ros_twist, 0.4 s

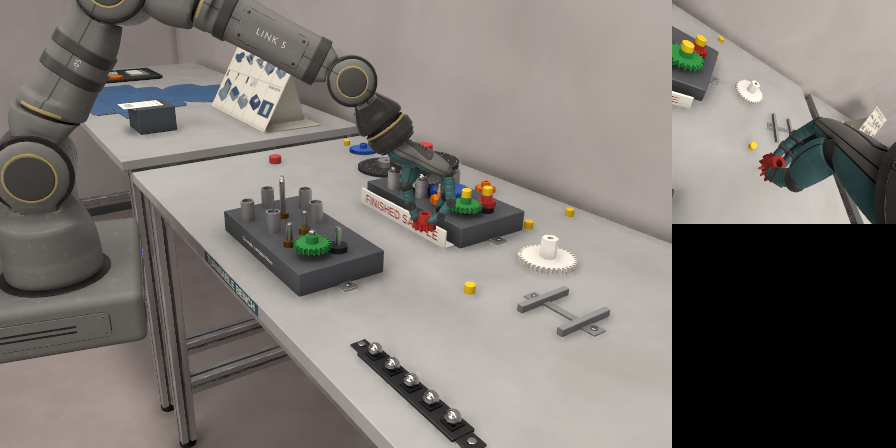R 573 -145 132, 1 0 -100, 90 -44 1, 12, tips 13 25 104, 18 50 105, 3 48 105. Base. Camera 205 -860 457, 28 87 -40, 95 -31 0

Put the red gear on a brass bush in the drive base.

twist: {linear: {x: -0.129, y: 0.141, z: 0.000}, angular: {x: 0.00, y: 0.00, z: 0.05}}
gripper: {position: 0.000}
thumb: {thumb_x: 0.000, thumb_y: 0.000, thumb_z: 0.000}
index: {index_x: 0.000, index_y: 0.000, index_z: 0.000}
middle: {middle_x: 0.000, middle_y: 0.000, middle_z: 0.000}
cmd_vel: {linear: {x: 0.000, y: 0.000}, angular: {z: 0.000}}
